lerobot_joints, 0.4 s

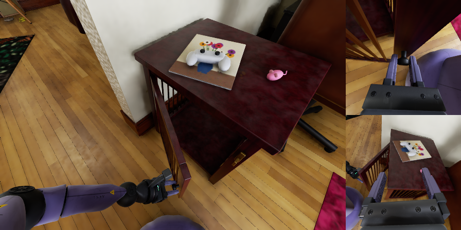R joints 31 60 72 127 -63 100 -23, 303 -282 844, 77 55 -33, 64 -65 40, 68. L joints 53 37 -100 88 -54 -1 -89, 300 -3 331, 19 -76 -63, -95 -29 6, 22. Torso joints 5. Camera 217 -1 907, 58 0 -81, 0 -100 0
{"right_j1.pos": 31.3, "right_j2.pos": 59.7, "right_j3.pos": 72.4, "right_j4.pos": 126.6, "right_j5.pos": -62.9, "right_j6.pos": 100.0, "right_j7.pos": -22.5, "right_grip.pos": 100, "left_j1.pos": 53.4, "left_j2.pos": 36.6, "left_j3.pos": -100.0, "left_j4.pos": 87.5, "left_j5.pos": -54.2, "left_j6.pos": -1.5, "left_j7.pos": -88.5, "left_grip.pos": 32, "t1.pos": 5.1}

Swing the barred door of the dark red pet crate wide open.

{"right_j1.pos": 31.2, "right_j2.pos": 59.7, "right_j3.pos": 72.3, "right_j4.pos": 126.5, "right_j5.pos": -63.1, "right_j6.pos": 100.0, "right_j7.pos": -22.7, "right_grip.pos": 100, "left_j1.pos": 40.1, "left_j2.pos": 47.3, "left_j3.pos": -75.7, "left_j4.pos": 81.7, "left_j5.pos": -54.1, "left_j6.pos": 29.0, "left_j7.pos": -108.2, "left_grip.pos": 0, "t1.pos": 5.2}
